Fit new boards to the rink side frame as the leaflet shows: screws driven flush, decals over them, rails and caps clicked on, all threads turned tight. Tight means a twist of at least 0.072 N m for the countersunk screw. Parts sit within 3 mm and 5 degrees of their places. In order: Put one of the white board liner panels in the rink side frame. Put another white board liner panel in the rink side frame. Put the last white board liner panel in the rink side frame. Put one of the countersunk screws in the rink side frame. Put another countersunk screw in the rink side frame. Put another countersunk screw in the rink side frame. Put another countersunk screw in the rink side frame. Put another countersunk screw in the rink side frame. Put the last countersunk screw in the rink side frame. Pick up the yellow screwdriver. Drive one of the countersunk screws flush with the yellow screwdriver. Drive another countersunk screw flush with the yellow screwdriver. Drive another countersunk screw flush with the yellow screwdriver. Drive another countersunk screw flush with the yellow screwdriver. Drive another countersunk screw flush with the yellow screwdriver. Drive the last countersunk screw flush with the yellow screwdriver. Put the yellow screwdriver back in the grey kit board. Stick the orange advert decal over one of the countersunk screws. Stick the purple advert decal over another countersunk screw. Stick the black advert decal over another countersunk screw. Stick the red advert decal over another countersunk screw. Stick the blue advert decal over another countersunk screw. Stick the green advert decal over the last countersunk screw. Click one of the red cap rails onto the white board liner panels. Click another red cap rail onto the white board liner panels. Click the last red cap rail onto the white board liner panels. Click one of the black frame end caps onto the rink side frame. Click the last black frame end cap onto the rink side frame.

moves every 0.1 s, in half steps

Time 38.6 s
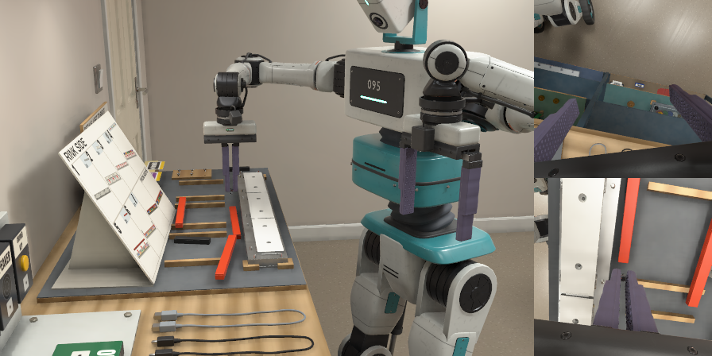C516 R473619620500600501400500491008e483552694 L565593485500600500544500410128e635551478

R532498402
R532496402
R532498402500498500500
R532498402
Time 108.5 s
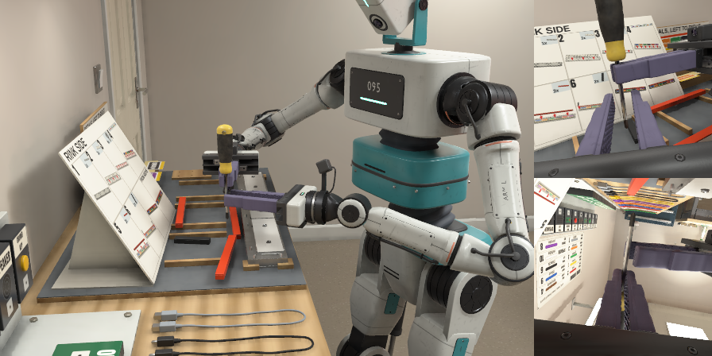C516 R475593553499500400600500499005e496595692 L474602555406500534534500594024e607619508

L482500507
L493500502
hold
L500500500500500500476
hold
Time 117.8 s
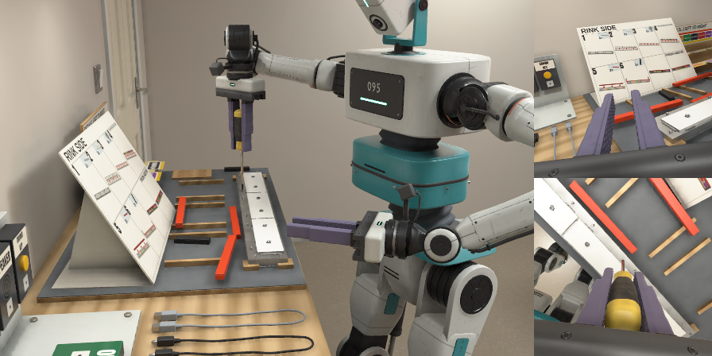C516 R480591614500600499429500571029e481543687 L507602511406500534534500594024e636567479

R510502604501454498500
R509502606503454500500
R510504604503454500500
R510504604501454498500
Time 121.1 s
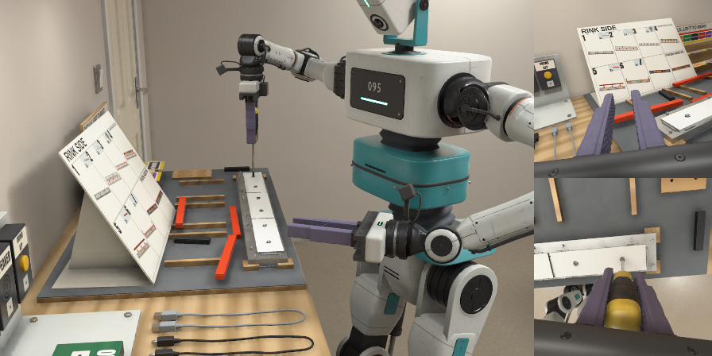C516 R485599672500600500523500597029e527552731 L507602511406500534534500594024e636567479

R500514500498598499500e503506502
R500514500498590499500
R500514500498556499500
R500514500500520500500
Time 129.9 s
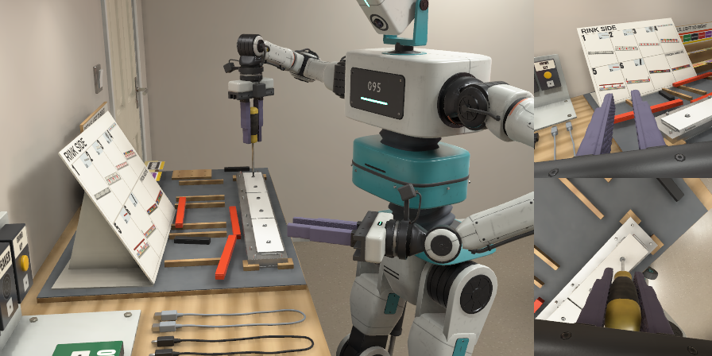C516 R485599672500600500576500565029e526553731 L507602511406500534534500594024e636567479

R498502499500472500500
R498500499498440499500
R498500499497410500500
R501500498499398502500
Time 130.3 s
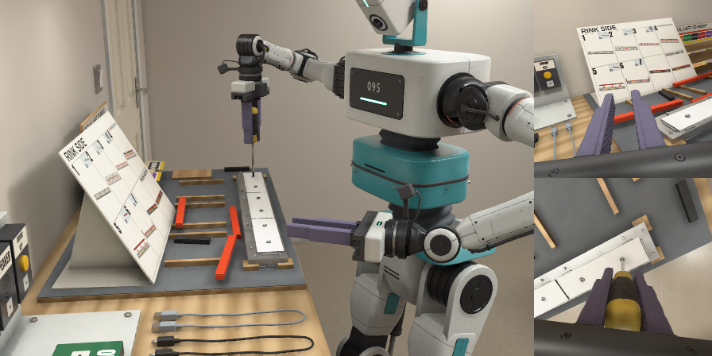C516 R485599672500600500542500591029e526553731 L507602511406500534534500594024e636567479

R500500497500396500500
R498500499500396500500
R498500499498396499500e499504502
R500500500499396502500
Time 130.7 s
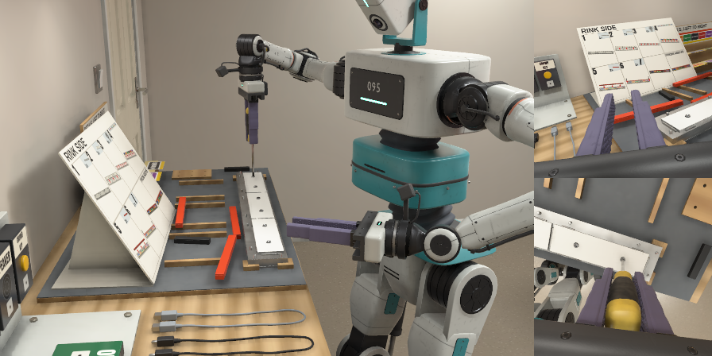C516 R485599671500600500475500597029e526553731 L507602511406500534534500594024e636567479

R501500498499396502500
R501500498500396500500
R498500499500396500500
R498500499500396500500
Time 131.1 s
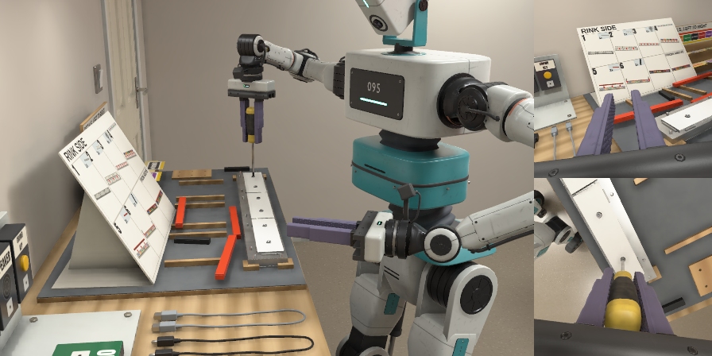C516 R485599671500600500409500542029e526553731 L507602511406500534534500594024e636567479

R500500500500396500500e498508499 Le500498500
R500500500499396502500
R500500500500396500500
R500500500500396500500
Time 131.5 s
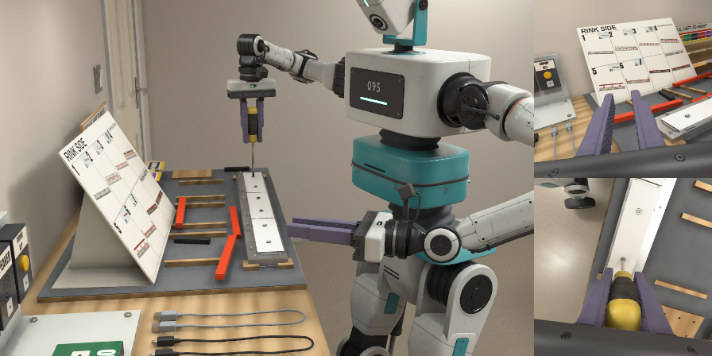C516 R485599671500600500406500466029e525554731 L507602511406500534534500594024e636567479

R500500500499394502500
R500500500499396502500
R500500500500396500500
R500500500500396500500
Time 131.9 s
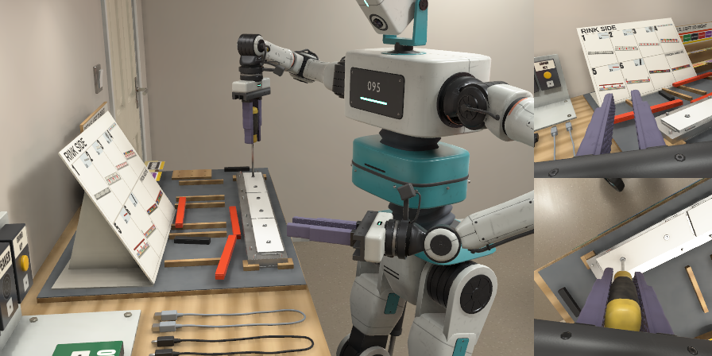C516 R486599671500600500449500414029e526553731 L507602511406500534534500594024e636567479

R500500500500396500500e499506502
R500500500499396502500
R500500500499396502500
R500500500499396502500
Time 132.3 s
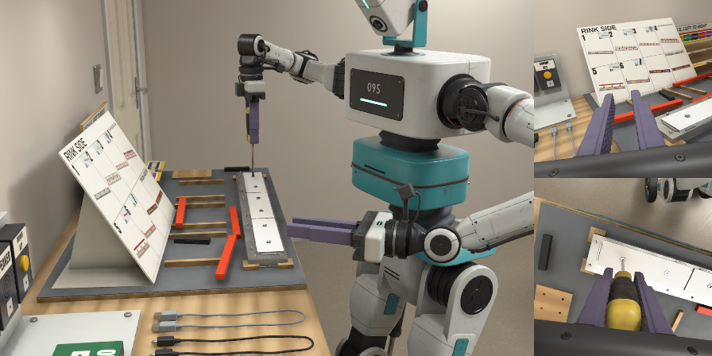C516 R486599671500600500534500406029e526554731 L507602511406500534534500594024e636567479

R500500500500402500500
R498494499500438500500
R500488500
R500490500
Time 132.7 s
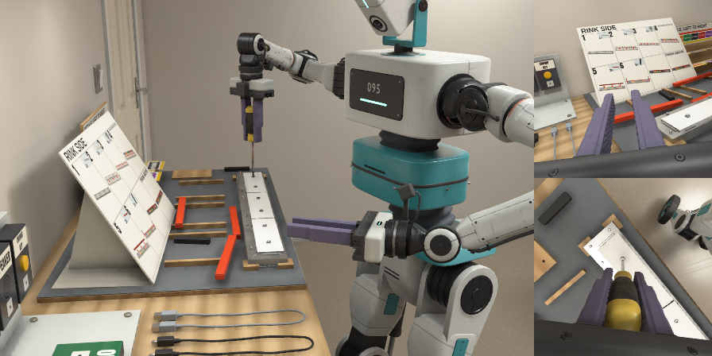C516 R486598671500600500573500432029e525554731 L507602511406500534534500594024e636567479

hold
R500500500500500500500
hold
hold
R500504500500506500500
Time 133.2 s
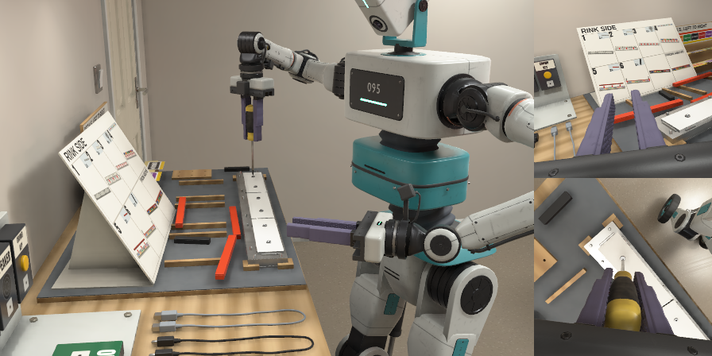C516 R486598671500600500573500431029e526554731 L507602511406500534534500594024e636567479

R500506500500514500500
R500506500500514500500
R500506500500510500500
R500510500500506500500
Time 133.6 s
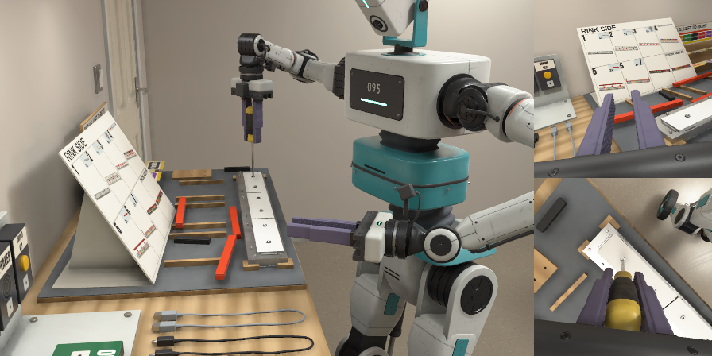C516 R486599671500600500566500425029e526554731 L507602511406500534534500594024e636567479

R498512499500510500500
R498512499500544500500e502506501 Le502500501
R498514499500582500500e503508502
R498514499499600502500
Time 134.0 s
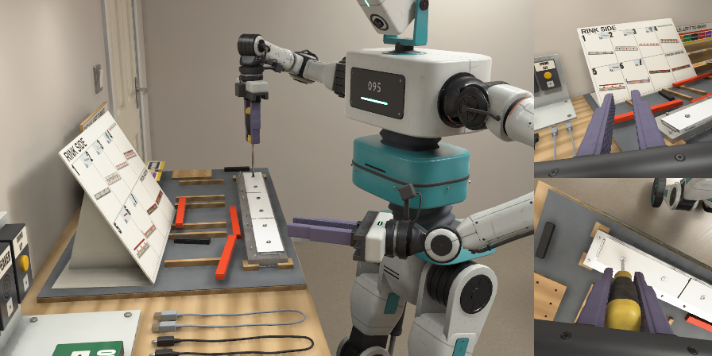C516 R486599671500600501530501405029e526554731 L507602511406500534534500594024e636567479

R498514499499604502500
R498514499497606500500
R498514499498606499500
R498514499498604499500
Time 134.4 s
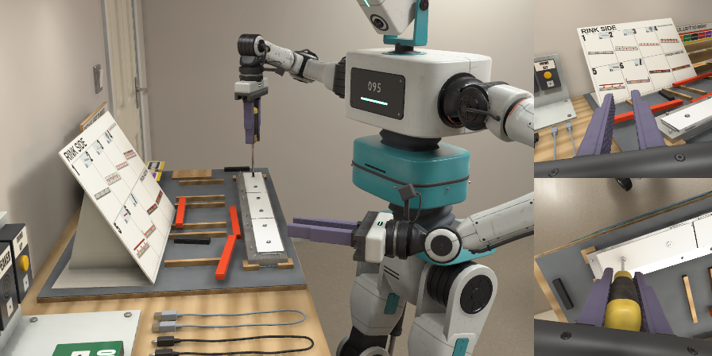C516 R486599671500600501462501407029e526553731 L507602511406500534534500594024e636567479

R498514499499604502500
R498514499499606502500e505504504
R498514499497606500500e503504502
R498514499497606500500e505502504
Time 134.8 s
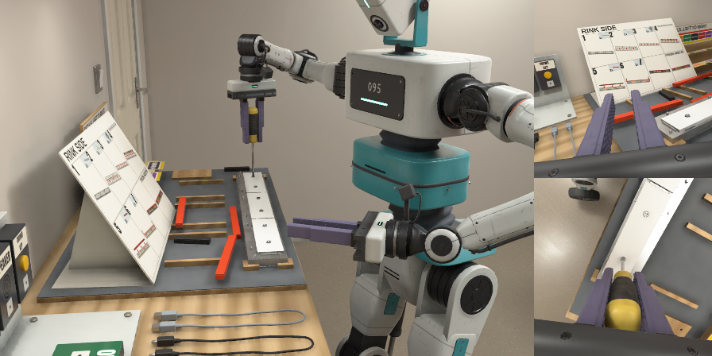C516 R485599671500600501405500470029e525554730 L507602511406500534534500594024e636567479

R498514499497604500500e508500503
R498514499497604500500e508500503
R498514499497606500500e508500503
R498514499497606500500e508500503
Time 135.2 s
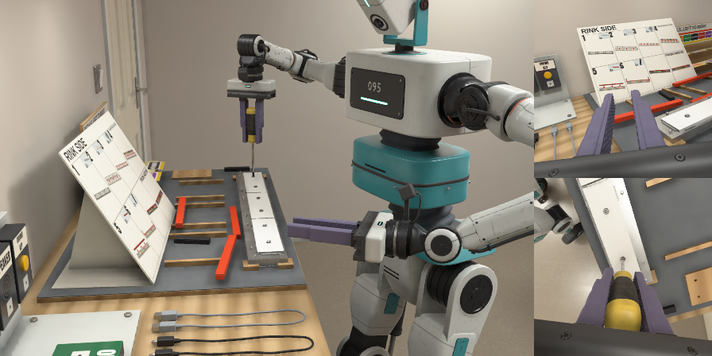C516 R485599671500600501411500546029e525553730 L507602511406500534534500594024e636567479

R498514499497604500500e508500503
R497514500497604500500e508500503
R497514500497606500500e508500503
R500514500499606502500e508502503
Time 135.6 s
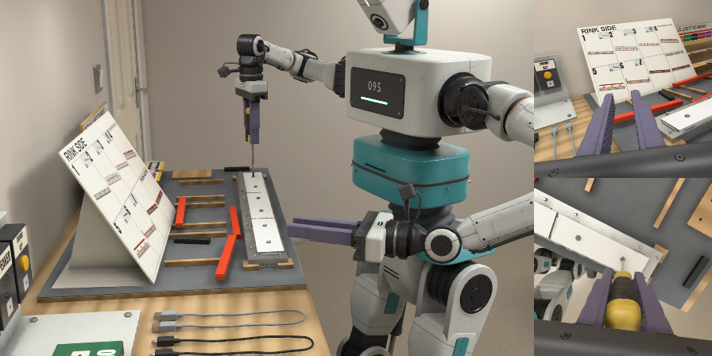C516 R485599671500600501470500595029e525553731 L507602511406500534534500594024e636567479

R500514500499606502500
R500514500498606499500
R499514502498604499500
R500514500498604499500
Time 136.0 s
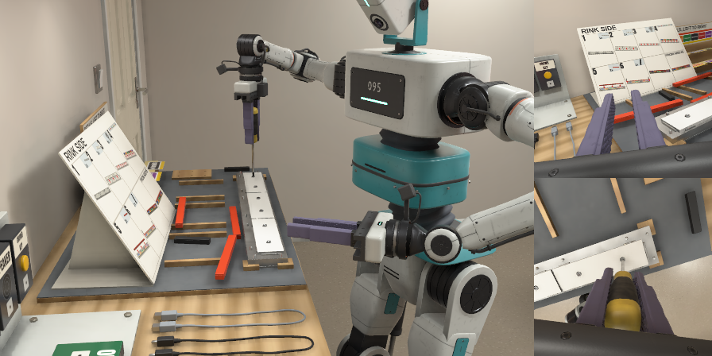C516 R485599672500600500546499589029e526553731 L507602511406500534534500594024e636567479

R500514500499598502500
R500514500499562502500
R498514499498524499500
R498514499498504499500
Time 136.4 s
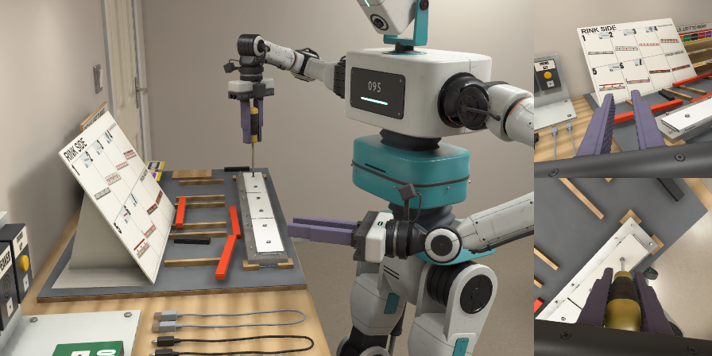C516 R485599672500600500576500565029e526552731 L507602511406500534534500594024e636567479

hold
hold
R498508499498488499500
R498502499498472499500
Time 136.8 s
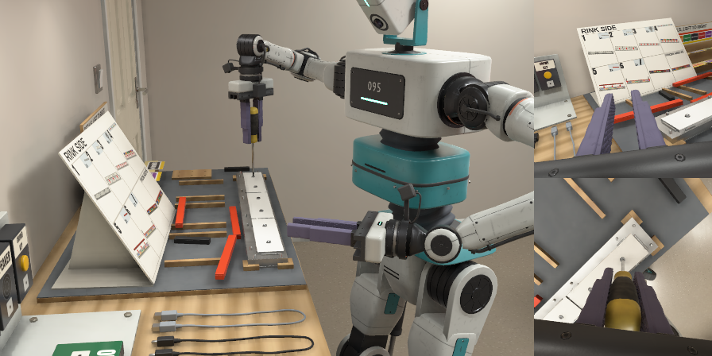C516 R485599672500600500571499570029e526552731 L507602511406500534534500594024e636567479

R500500497500440500500
R500500497499412502500
R500500497499398502500e499504502
R498500499498396499500
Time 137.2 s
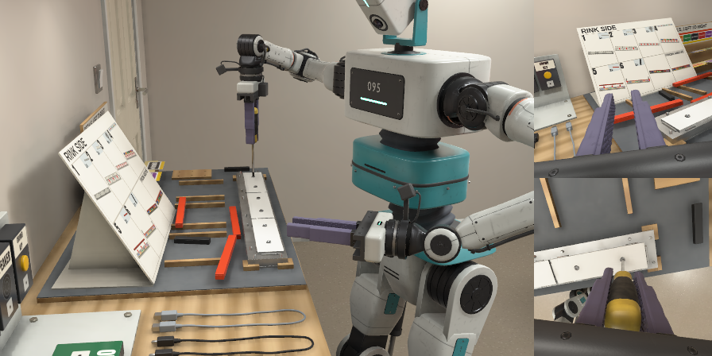C516 R485599671500600501514499599029e526553731 L507602511406500534534500594024e636567479

R498500499498396499500
R500500500497396500500
R501500498499396502500
R500502497500396500500
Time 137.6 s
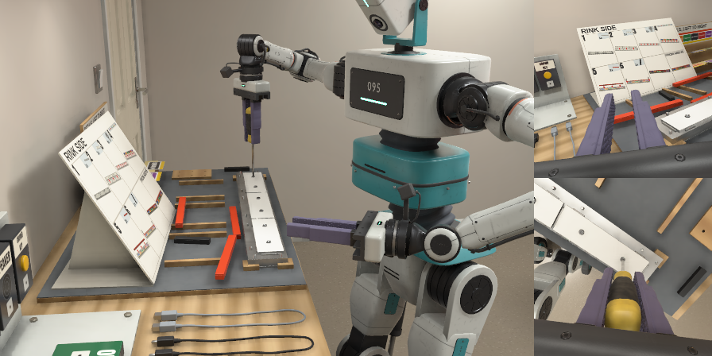C516 R485599671500600500440500580029e526553731 L507602511406500534534500594024e636567479

R500502497500396500500e496506499
R500502500500396500500
R500502500497396500500
R500502500498396499500
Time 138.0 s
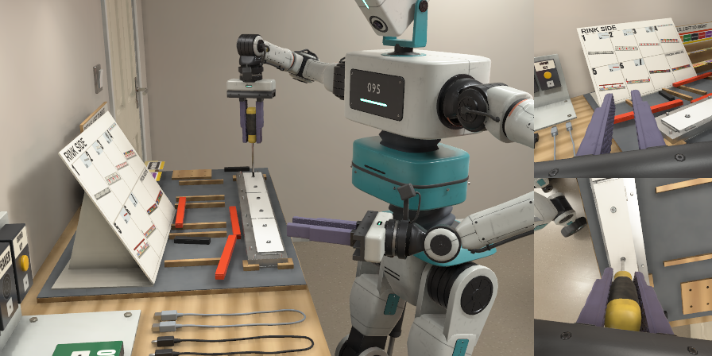C516 R485599671500600500401500514029e526553731 L507602511406500534534500594024e636567479

R498502499500396500500
R500502500500396500500
R500502500499396502500
R500502500499394502500e502506501 Le499500502
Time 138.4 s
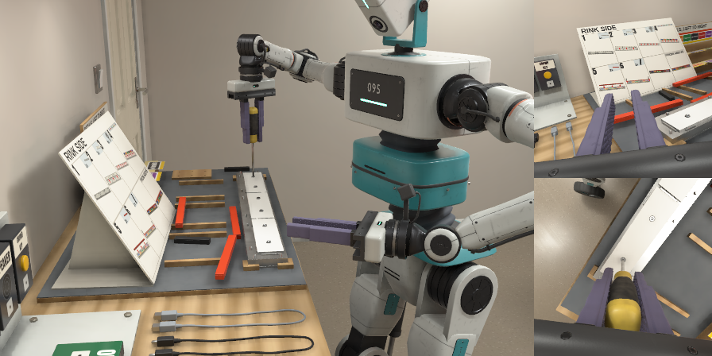C516 R486599671500600500420500440029e526553731 L507602511406500534534500594024e636567479

R500502500499394502500
R498502499500396500500
R498502499500396500500
R498502499499396502500
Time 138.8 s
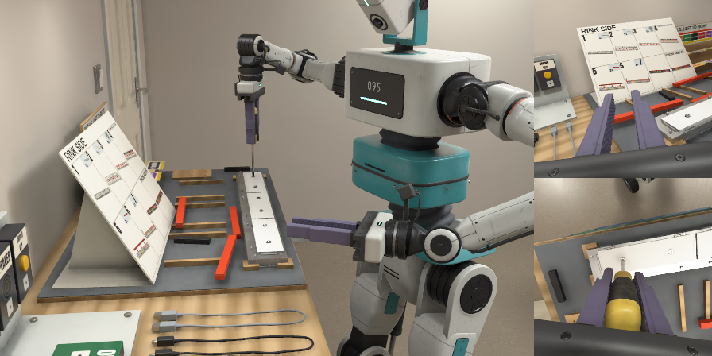C516 R486599671501600501486501401029e525553730 L507602511406500534534500594024e636567479

R500502500497396500500
R500502500497396500500e506504502
R498502499499396502500
R498500499499402502500
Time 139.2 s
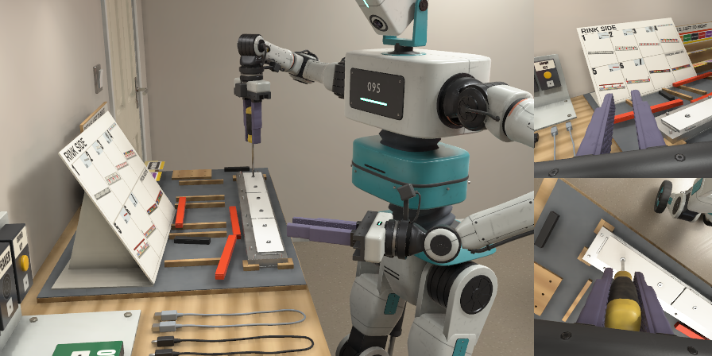C516 R486599671500600501560500420029e526554731 L507602511406500534534500594024e636567479

R498496499499438502500
R498490499
R498490499
R500494500500500500500
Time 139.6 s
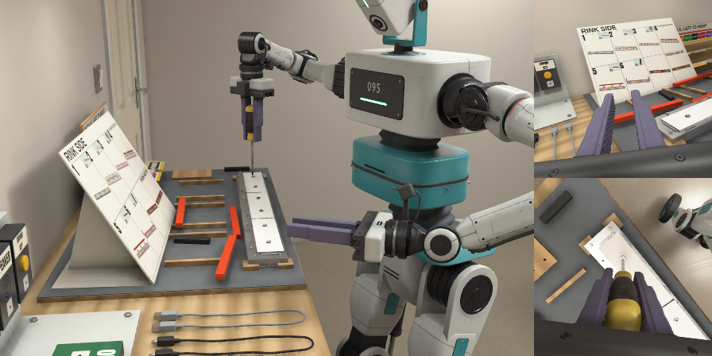C516 R485598671499600500573500432029e526554731 L507602511406500534534500594024e636567479

hold
hold
R500502500500512500500
R500502500500524500500
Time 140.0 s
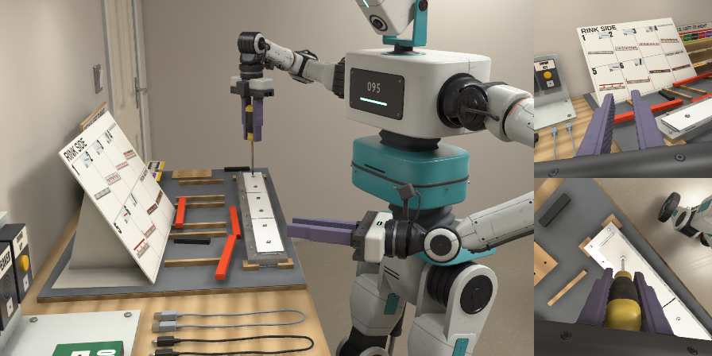C516 R486598671500600500569500427029e526554731 L507602511406500534534500594024e636567479

R500500500500532500500
R500500500500536500500
R501502498498536499500
R501502498498536499500
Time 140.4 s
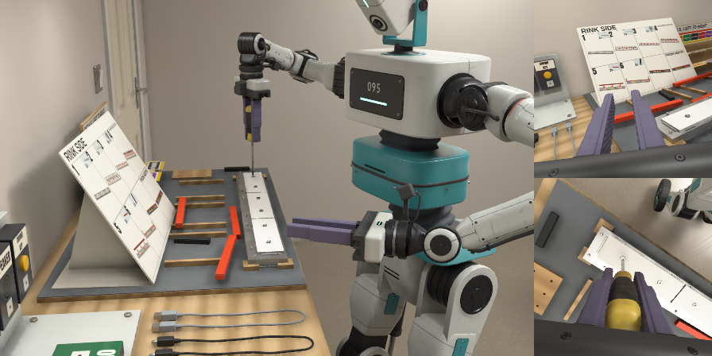C516 R486598671500600500547500412029e526553731 L507602511406500534534500594024e636567479

R500500500500538500500e498506499 Le500498500
R500500500500538500500
R498500499500536500500
R500502500500536500500
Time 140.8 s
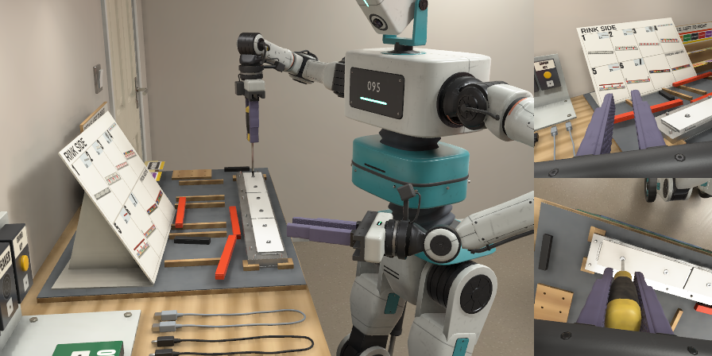C516 R486598671500600500521500402029e526554731 L507602511406500534534500594024e636567479

R500502500500538500500
R500502500500538500500
R500500500500536500500
R500500500500536500500
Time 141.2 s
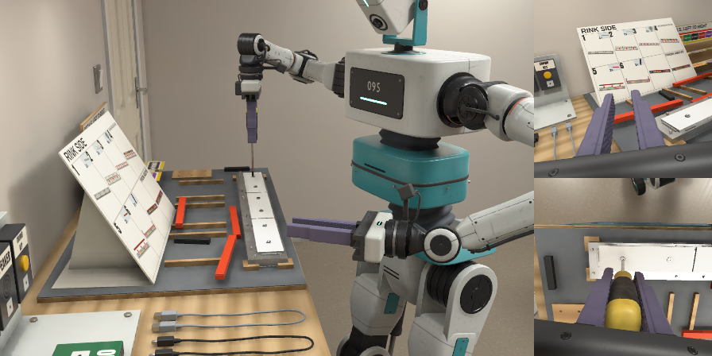C516 R486599671500600500492500400029e526554731 L507602511406500534534500594024e636567479

R500500500500538500500
R500500500500538500500
R500502500500536500500
R500502500500536500500
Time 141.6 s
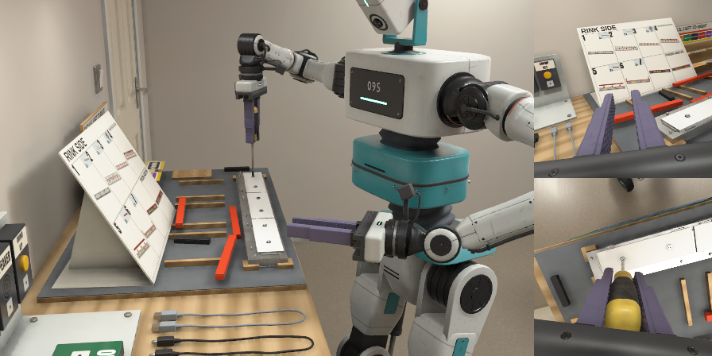C516 R486599671500600500468500405029e526553731 L507602511406500534534500594024e636567479

R498502499500536500500
R498502499500536500500
R498502499499528502500
R500504500499520502500
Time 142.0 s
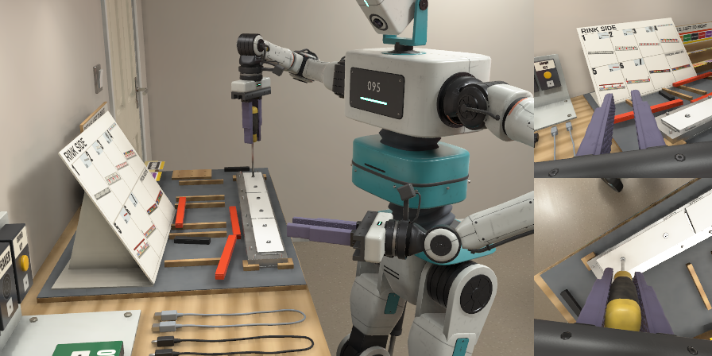C516 R486599671500600500445500416029e526553731 L507602511406500534534500594024e636567479

R498508499
R498514499500510500500
R498516499500542500500e503506502
R500516500499578502500e505506504
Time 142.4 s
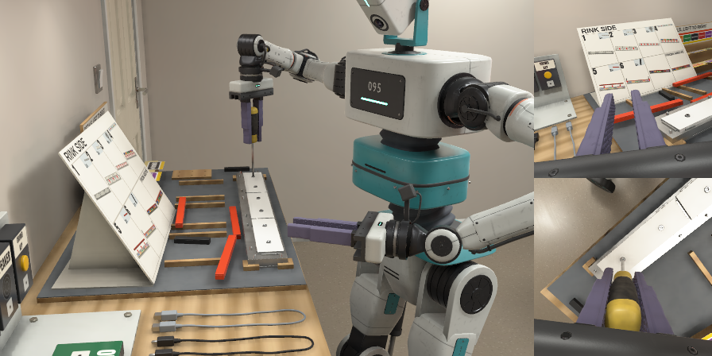C516 R486599671500600501425500434029e525553731 L507602511406500534534500594024e636567479

R500516500499594502500e506502505
R497516500497598500500e508500503
R497516500498600499500e506502502
R497516500498600499500
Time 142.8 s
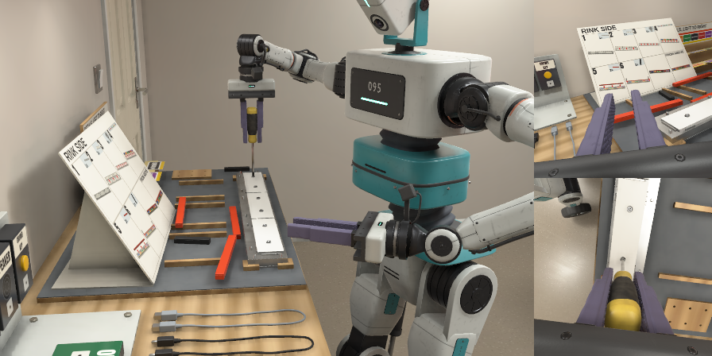C516 R485599671500600501400500502029e525554730 L507602511406500534534500594024e636567479

R498516499499598502500
R500516500499598502500
R497516500497600500500
R497516500497600500500
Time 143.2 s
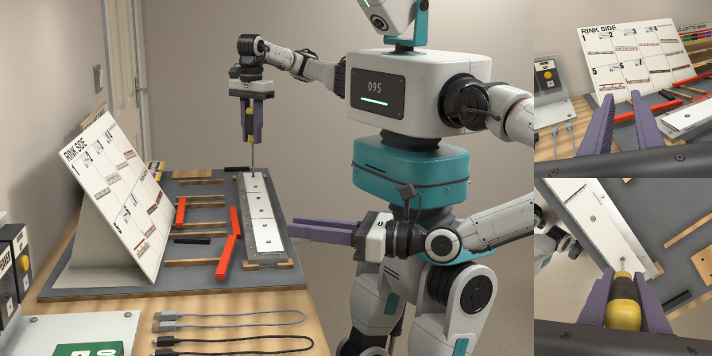C516 R485599671500600501428500569029e525553731 L507602511406500534534500594024e636567479

R500516500499598502500
R500516500500598500500e505502504
R499516502498600499500e505504504
R499516502498600499500e505502504
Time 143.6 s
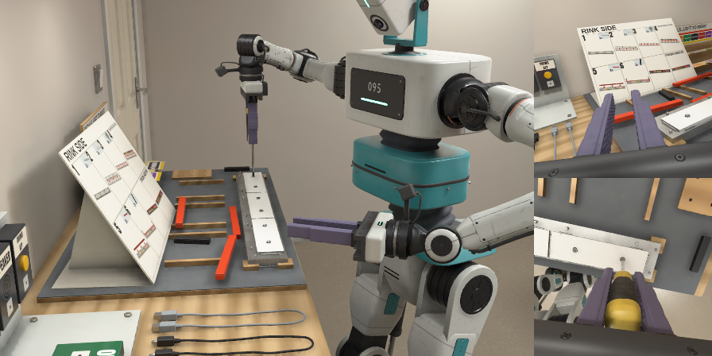C516 R485599671500600501494499600029e525553731 L507602511406500534534500594024e636567479

R500516500497600500500e508502503
R500516500499600502500
R500516500500598500500
R500516500498592499500
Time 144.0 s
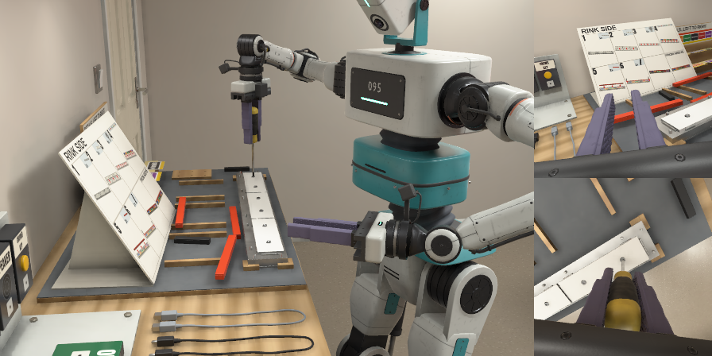C516 R485599671500600501563499578029e526553731 L507602511406500534534500594024e636567479

R500516500497558500500
hold
R498516499498502499500
hold
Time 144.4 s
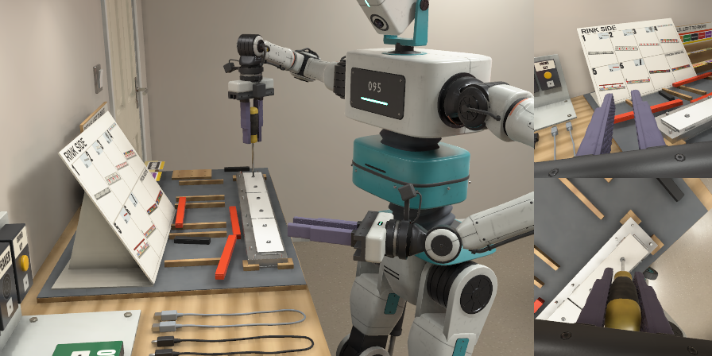C516 R485599672500600501576500565029e526553731 L507602511406500534534500594024e636567479

hold
R500508500499488502500
R500504500497472500500
R498502499498440499500
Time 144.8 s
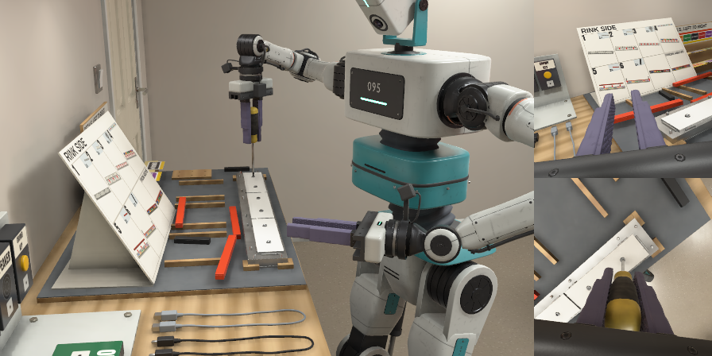C516 R485599672500600500565500576029e526553731 L507602511406500534534500594024e636567479

R500502497500410500500
R500502497500396500500
R500502500499394502500e500504503
R500502500498396499500
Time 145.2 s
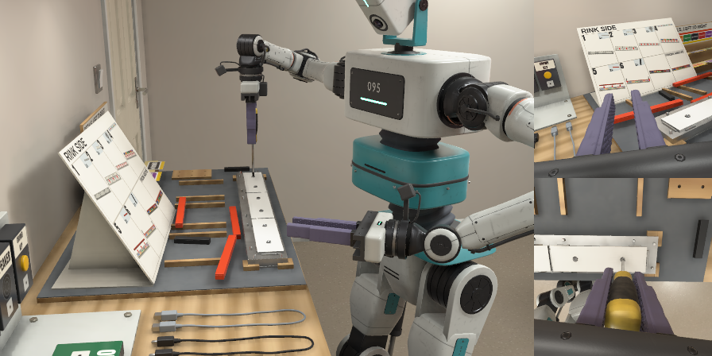C516 R485599671500600500494500600029e526553731 L507602511406500534534500594024e636567479

R500502500498396499500
R500502500500396500500
R501502498500396500500
R500502500500396500500
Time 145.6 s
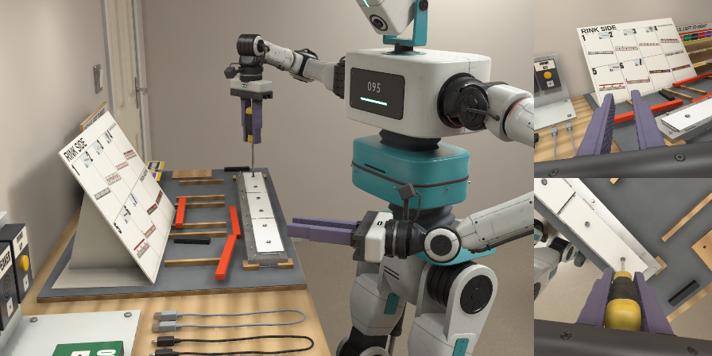C516 R485599671500600500426500567029e526553731 L507602511406500534534500594024e636567479

R500502500500396500500e499504502
R500502500500396500500
R500502500500394500500
R500502500500396500500
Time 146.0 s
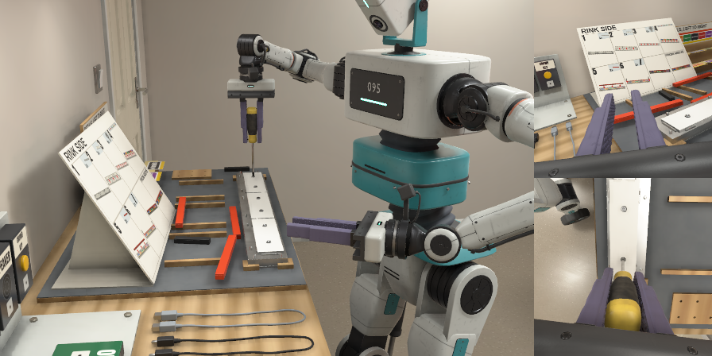C516 R485599671500600500400500504029e525553731 L507602511406500534534500594024e636567479

R500502500499396502500
R500502500499396502500e502506501 Le500498500
R498502499500396500500
R498502499500396500500
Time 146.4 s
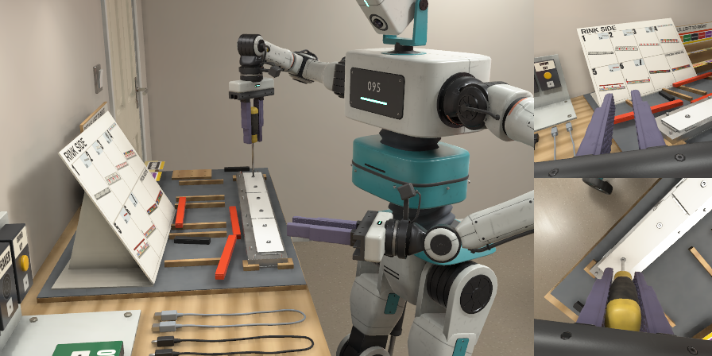C516 R486599671500600500426501433029e525554731 L507602511406500534534500594024e636566479

R500502500499396502500
R500502500499396502500
R497502500500396500500
R497502500498396499500
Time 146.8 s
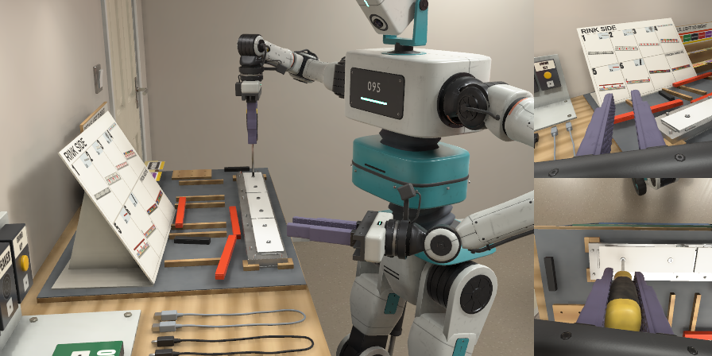C516 R486599671501600501505501400029e526553731 L507602511406500534534500594024e636567479

R498502499497394500500e505506504
R500502500499394502500
R498502499499402502500
R498496499499440502500
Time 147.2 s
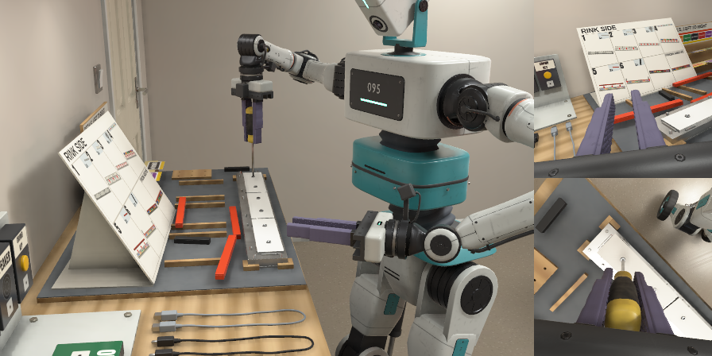C516 R486599672500600500570500429029e526554731 L507602511406500534534500594024e636567479

R498490499
hold
R500496500498500499500
hold
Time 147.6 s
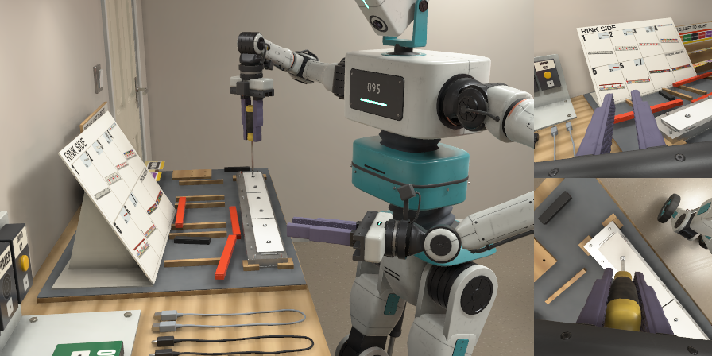C516 R486598671500600500573500432029e526554731 L507602511406500534534500594024e636567479

R500500500500500500500
hold
R500500500500510500500
R500500500500522500500
